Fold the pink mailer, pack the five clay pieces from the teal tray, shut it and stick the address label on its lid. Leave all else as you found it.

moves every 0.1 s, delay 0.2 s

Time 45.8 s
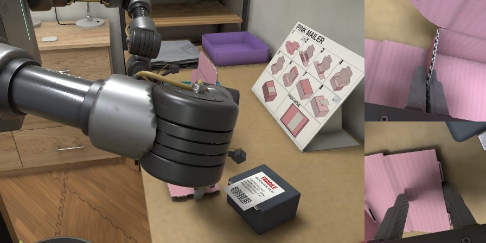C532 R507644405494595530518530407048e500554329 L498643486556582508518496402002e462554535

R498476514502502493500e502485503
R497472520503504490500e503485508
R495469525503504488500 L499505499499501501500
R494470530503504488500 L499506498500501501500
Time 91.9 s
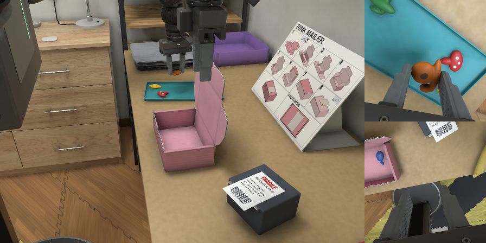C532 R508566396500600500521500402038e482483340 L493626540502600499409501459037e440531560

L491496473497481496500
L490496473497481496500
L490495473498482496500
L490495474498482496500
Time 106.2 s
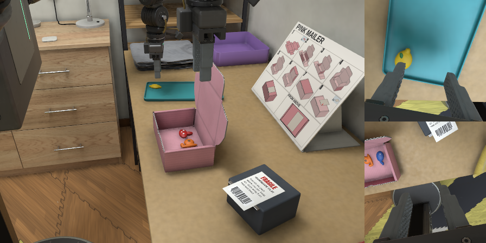C532 R508565396500600500521500402038e482483340 L476629545501600499499499400054e427532569

L500499499
hold
hold
hold
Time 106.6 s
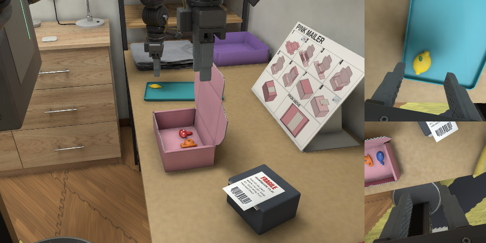C532 R508566396500600500521500402038e482483340 L476631551500600499498499400054e425533570

L497512500500500500497
L494523499
L493528499
L494527500500500500497
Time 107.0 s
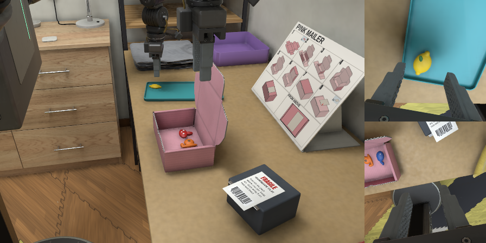C532 R508565396500600500521500402038e482483340 L475632551500600500498500400054e425534570

L496526500e501518501
L498523500500500500497e502518500
L500514500
hold
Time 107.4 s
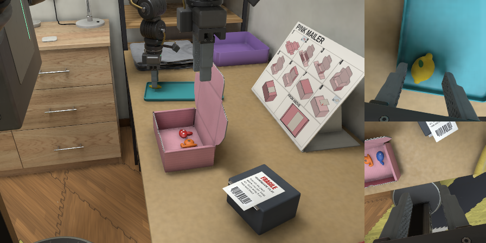C532 R508565396500600500521500402038e482483340 L473644551499600500498500400048e426541570

hold
hold
L500502500500500500500
L500502500500500500503
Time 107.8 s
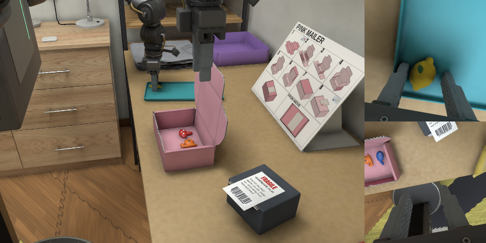C532 R508565396500600500521500402038e482483340 L473647551500600500498500400045e426543570

hold
L500502500500500500497
L500502500500500500497
hold
L500502501500500500497
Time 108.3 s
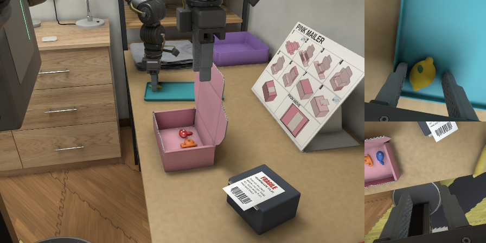C532 R508566396500600500521500402038e482483340 L473647551500600500498500400048e426543570

L500502501500500500497
hold
L500502501500500500497
hold
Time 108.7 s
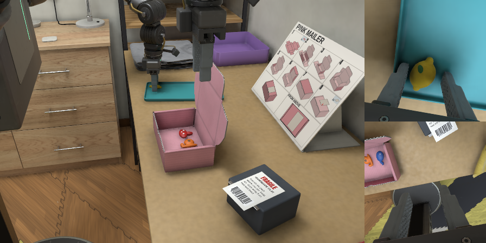C532 R508565396500600500521500402038e482483340 L473647551500600500498500400041e426543570

hold
L499502500500500500497
hold
L500502500500500500497
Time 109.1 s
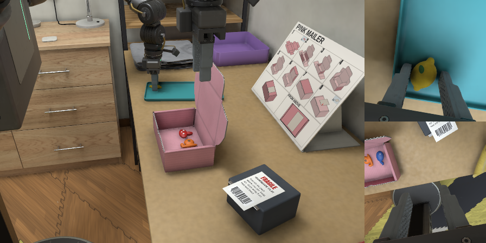C532 R508565396500600500521500402038e482483340 L473647551500600500498500400038e426543570

hold
L500502500500500500497
hold
L500502500500500500497
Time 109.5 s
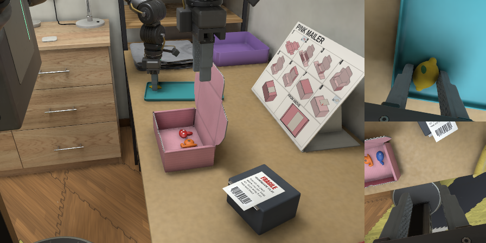C532 R508565396500600500521500402038e482483340 L473647551500600500498500400033e426543570

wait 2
L500492500
L500475500
L503458495
L505450486
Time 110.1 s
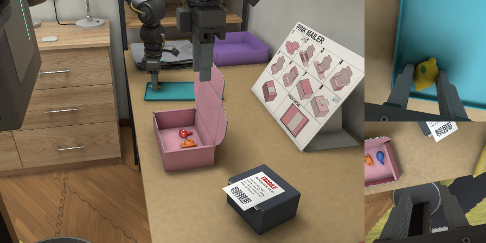C532 R508566396500600500521500402038e482483340 L473646551500600500498500400031e426543570

L506459484
L504479491
hold
hold
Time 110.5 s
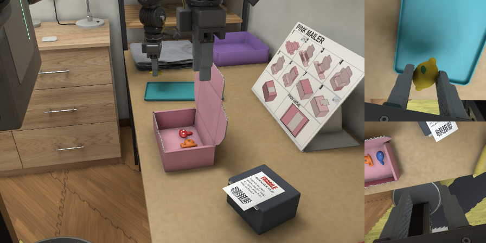C532 R508565396500600500521500402038e482483340 L474628547501600500498500400031e424534571

hold
L504496477500498500500
L509493453500496500500e527493484
L512491441500495500500
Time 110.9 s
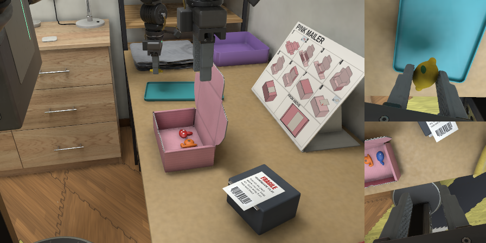C532 R508566396500600500521500402038e482483340 L475627547500600500498500400031e425533570

L511491441500494500500
L510492442500494501500
L510493443500494501500
L511495443500495500500e537496465
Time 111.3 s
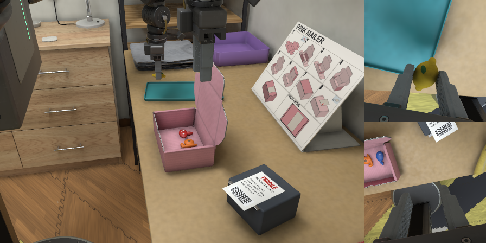C532 R508566395500600500521500402038e482483340 L479624525500600500505500400031e437531562

L511498442499496500500e536491460
L512499441499497500500e535489456
L513500442500498500500e534493452
L512501442500498500500e531499452
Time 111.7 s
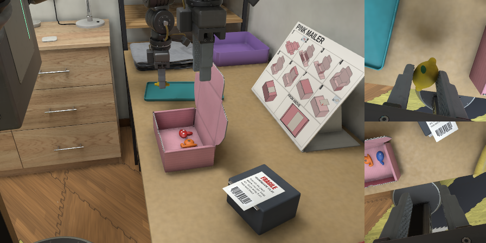C532 R508566396500600500521500402038e482483340 L483622502500600500512500401031e452529548

L512501442500498500500e528503451
L512501443500497500500e524504452
L512501443e521504450
L512502442499498500500e518504448
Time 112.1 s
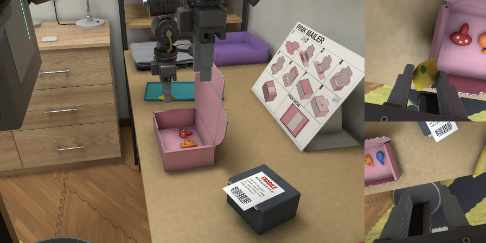C532 R508566396500600500521500402038e482483340 L488622477499600501516501401031e466528527

L512504444499498499500
L510515453500498499500
L507529465500498500500
L504543481
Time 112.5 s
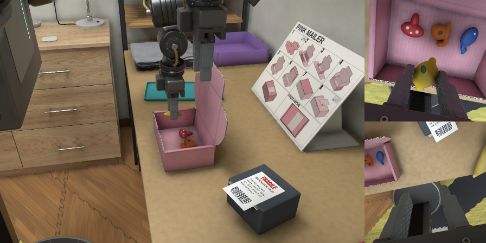C532 R508565396500600500521500402038e482483340 L493623454500600500519500402031e473529506

L501548494
L500541500
L500529502
L500515501
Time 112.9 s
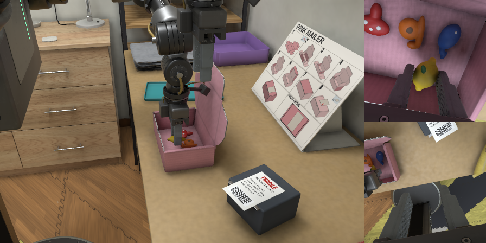C532 R508566396500600500521500402038e482483340 L495639444499600500521500402031e476542494

L499505500
L500500500500500499500
hold
hold
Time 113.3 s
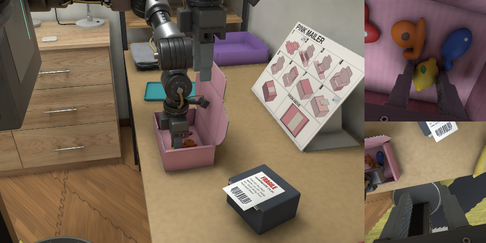C532 R508566396500600500521500402038e482483340 L495647444499600500521500402031e476548493

L500500500500500500518
hold
hold
hold
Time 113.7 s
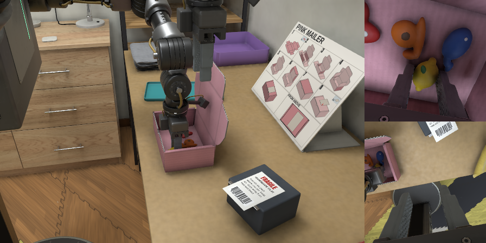C532 R508566396500600500521500402038e482483340 L495647444500600500521500402034e476548494

hold
L500494500
L500486500
L500469501
L499454502
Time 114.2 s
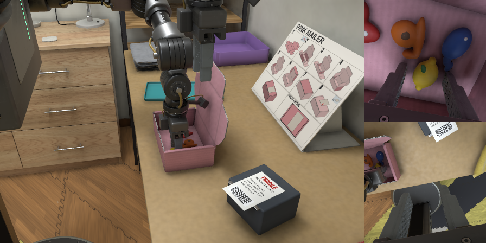C532 R508566396500600500521500402038e482483340 L495646444500600500521500402049e476547494

L497450511e496460517
L494456523500499499500
L492472540500497499500
L490487552501496498500
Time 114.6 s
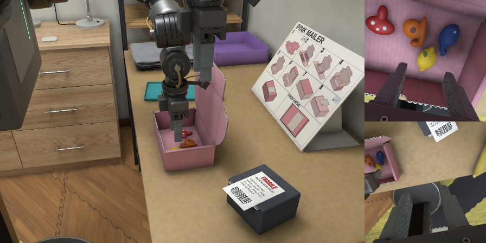C532 R508566396500600500521500402038e482483340 L495630446501600500521500402049e475535498

L488497559501496498500
L487498558501497498500
L487498558501497498500
L487497557501496498500e474495550
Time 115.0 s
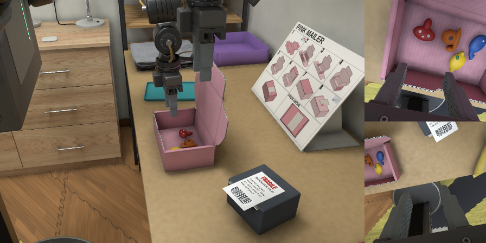C532 R508566396500600500521500402038e482484340 L491622465504600501525500403049e470529517

L488497557500496498500e470494549
R500500500 L489498558500496498500
L497501558501495499500
L508502555501493500500
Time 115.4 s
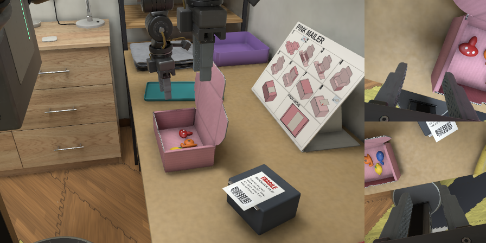C532 R508565396500600500521500402038e482483340 L486621489507600501530499405049e459527538

L524506548500492501500
L536509540499491502500
L545511535499490502500
L548511532499490502500e517508483
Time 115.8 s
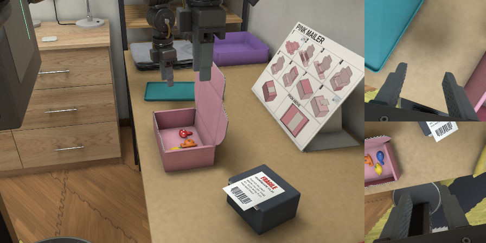C532 R508565396500600500521500402038e482483340 L489622511507600502539499408049e448528552

L548512531499490502500
L548511531500490502500
L543510528500490502500
L538509524499492502500e528515461
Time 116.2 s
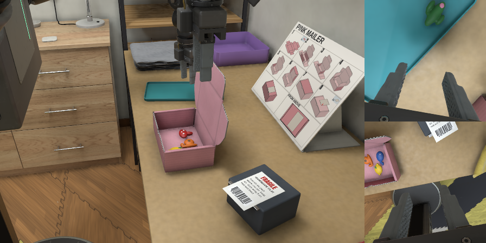C532 R508566396500600500521500402038e482483340 L508627525503600501551499414049e454533547

L533508520499493501500
L522503511
hold
hold
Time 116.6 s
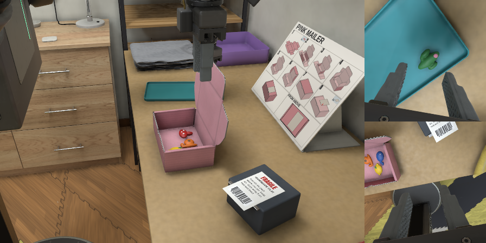C532 R508566396500600500521500402038e482483340 L523631536499600499562500421049e465540531

hold
hold
hold
hold
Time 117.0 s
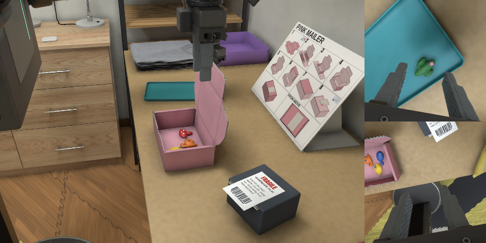C532 R508565396500600500521500402038e482483340 L525631537500600500562500422049e466541528

L501500498
hold
hold
hold
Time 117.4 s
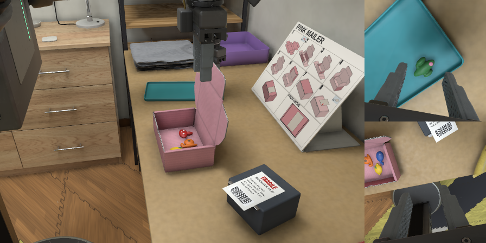C532 R508566396500600500521500402038e482483340 L526631537500600500562500422049e467541528

L496511497500500500497
L492522494
L491528493
L493526495
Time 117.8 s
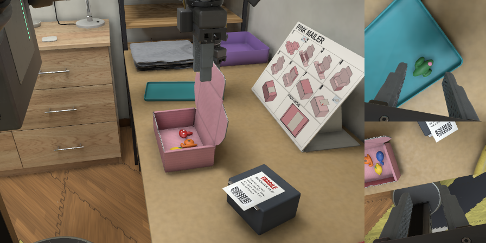C532 R508566396500600500521500402038e482483340 L525632536500600500562500422049e466542528

L495526497
L498522499
L500514499
L500505500500500500503
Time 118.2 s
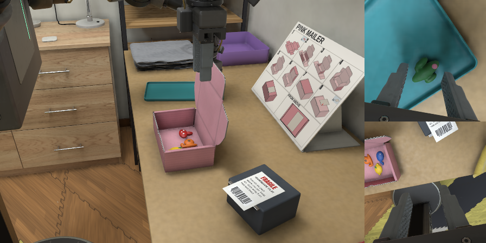C532 R508566396500600500521500402038e482483340 L522644534500600500562500422046e465548530

hold
L500502500500500500497
hold
hold
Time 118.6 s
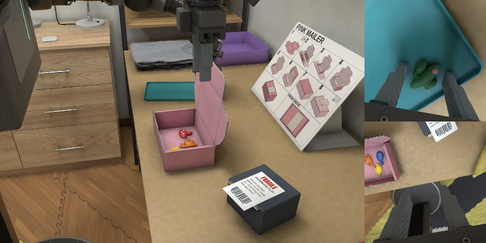C532 R508565395500600500521500402038e482483340 L522647534500600500562500422049e466551529

L500502500500500500497
hold
hold
L500502500500500500497
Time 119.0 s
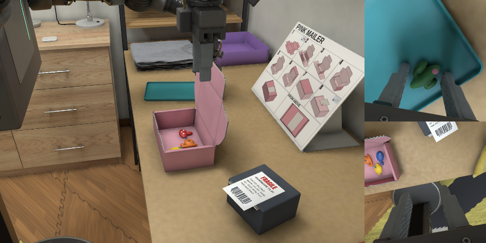C532 R508566396500600500521500402038e482483340 L522647534500600500562500422044e466551529

hold
L500502501500500500497
hold
L500502501500500500497
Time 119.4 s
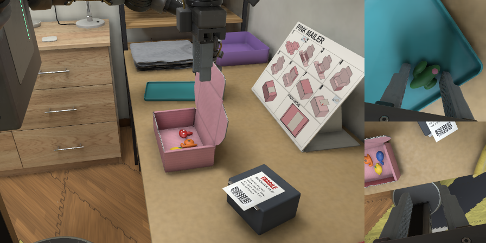C532 R508565396500600500521500402038e482483340 L522647534500600500562500422041e466551529

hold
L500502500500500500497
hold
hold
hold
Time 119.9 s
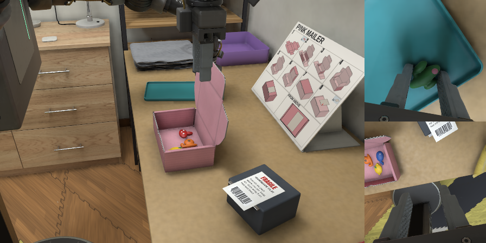C532 R508565396500600500521500402038e482483340 L522647534500600500562500422034e466551529

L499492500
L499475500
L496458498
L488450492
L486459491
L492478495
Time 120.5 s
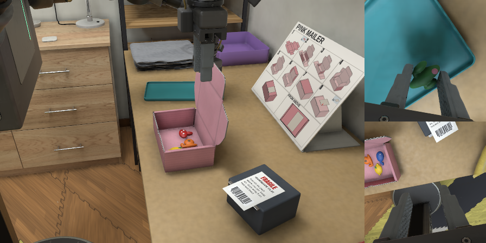C532 R509566396500600500521500402038e482483340 L522638533500600500562500422034e464544533

hold
L500501500
hold
hold
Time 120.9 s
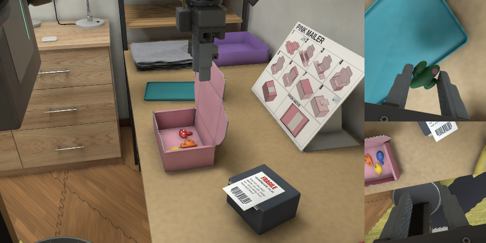C532 R508565396500600500521500402038e482483340 L518627531501600500562500422034e461535538

hold
hold
L500500500
hold
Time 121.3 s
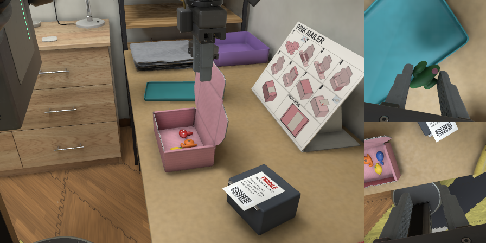C532 R508565396500600500521500402038e482483340 L518627531500600500562500422034e461535538

hold
L499499500
hold
hold
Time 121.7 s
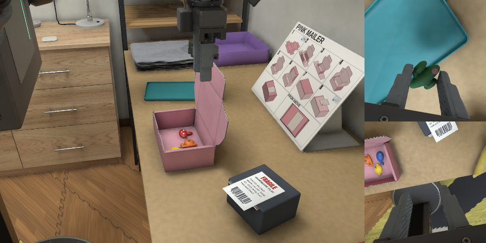C532 R508566396500600500521500402038e482483340 L518627531500600500562500422034e461535538

L481497488500504500500
L461494475500508500500
L450492469500511500500e476486529
L450491468500511500500e481486520
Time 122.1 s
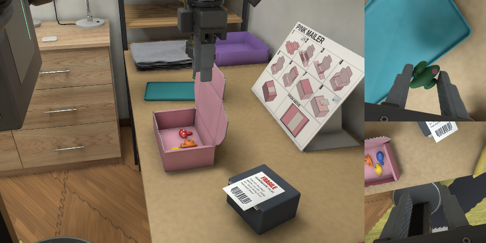C532 R509566396500600500521500402038e482483340 L513627528500600500559500420034e459535540

L451492467499511501500
L454493465499511501500
L463494459499510501500
L473496451500510500500
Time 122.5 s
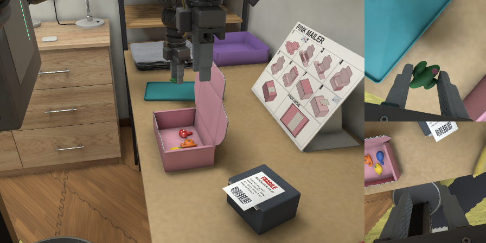C532 R508566396500600500521500402038e482483340 L493623515500600500546500411034e451529550

L489498445500509501500
L502500442500508501500e531499460
L510502441500507501500e532499454
L511502442499506500500e529501451
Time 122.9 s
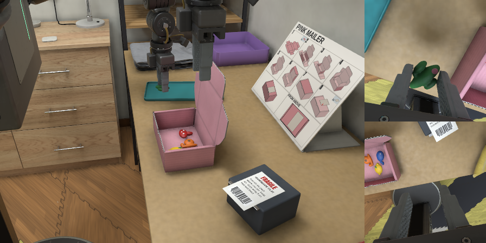C532 R508565396500600500521500402038e482483340 L484622495500600500534500406034e455528545

L510502442499506500500
L509504445499506500500
L508516454500505500500
L507530465500504500500
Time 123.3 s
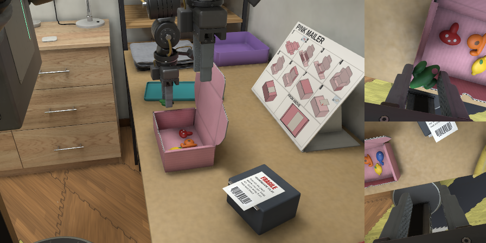C532 R508566396500600500521500402038e482483340 L488623471500600500525500403034e467529525

L504543481
L502548494
L500541501
L499529502
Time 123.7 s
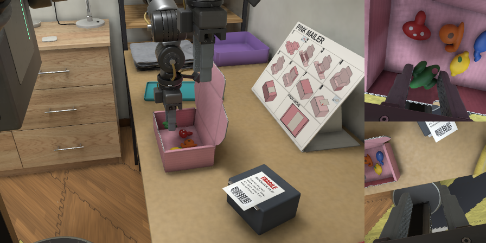C532 R508566395500600500521500402038e482483340 L491636458499600500521501402034e473538510

L499514501
hold
L501500501
hold
